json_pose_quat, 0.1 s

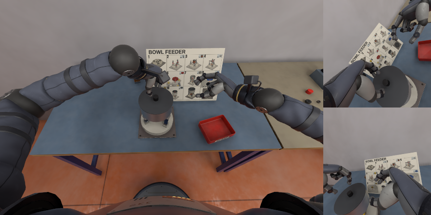R 493 -145 282, 13 81 -57, 99 -6 14, 46, tips 15 16 124, 24 77 125, 6 77 125, -10 40 66, -21 39 60. L 497 29 274, 0 0 -100, -88 47 0, 42, tips 15 -18 124, 24 -75 125, 6 -75 125, -10 -40 66, -22 -39 60. Base. Head 0 55. Camera 122 0 680, 57 0 -82, 0 -100 0
{"right": {"position": [0.493, -0.145, 0.282], "rotation": [0.271, -0.622, -0.631, -0.377], "gripper": 0.046, "thumb": [0.015, 0.016, 0.124], "index": [0.024, 0.077, 0.125], "middle": [0.006, 0.077, 0.125], "ring": [-0.010, 0.040, 0.066], "little": [-0.021, 0.039, 0.060]}, "left": {"position": [0.497, 0.029, 0.274], "rotation": [0.002, -0.514, 0.858, 0.001], "gripper": 0.042, "thumb": [0.015, -0.018, 0.124], "index": [0.024, -0.075, 0.125], "middle": [0.006, -0.075, 0.125], "ring": [-0.010, -0.040, 0.066], "little": [-0.022, -0.039, 0.060]}, "base": [0.000, 0.000, 0.000], "head": [-0.001, 0.959]}

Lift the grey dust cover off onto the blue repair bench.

{"right": {"thumb": [0.015, 0.017, 0.124], "ring": [-0.011, 0.040, 0.066]}, "left": {"position": [0.498, 0.028, 0.269], "gripper": 0.043, "ring": [-0.010, -0.041, 0.066], "little": [-0.021, -0.039, 0.060]}}
